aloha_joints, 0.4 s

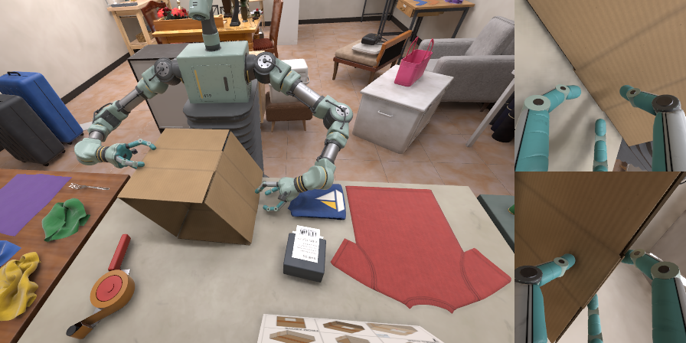R joints 35 59 -34 99 -53 74 79, 452 -195 1033, 5 100 -6, -1 6 100, 77, tips 0 -49 147, 42 12 146, -45 11 146. L joints 50 57 -68 83 -70 75 -112, 466 221 840, -4 -85 -53, -2 -53 85, 64, tips 0 40 147, 34 -20 147, -34 -19 147. Torso joints 352. Base. Camera 1032 293 1561, -70 -11 -71, -9 99 -7
[0.880, 0.993, -1.186, 1.454, -1.214, 1.315, -1.954, 0.45, 0.000, 0.040, 0.147, 0.034, -0.020, 0.147, -0.034, -0.019, 0.147, 0.605, 1.027, -0.601, 1.719, -0.924, 1.298, 1.373, 0.54, 0.000, -0.049, 0.147, 0.042, 0.012, 0.146, -0.045, 0.011, 0.146, 0.352, 0.000, 0.000, 0.000]

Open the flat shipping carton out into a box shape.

[0.878, 0.999, -1.184, 1.465, -1.212, 1.309, -1.949, 0.45, 0.000, 0.041, 0.147, 0.035, -0.020, 0.147, -0.035, -0.020, 0.147, 0.616, 1.047, -0.597, 1.744, -0.920, 1.286, 1.407, 0.55, 0.000, -0.044, 0.147, 0.049, 0.008, 0.145, -0.044, 0.019, 0.146, 0.352, 0.000, 0.000, 0.001]
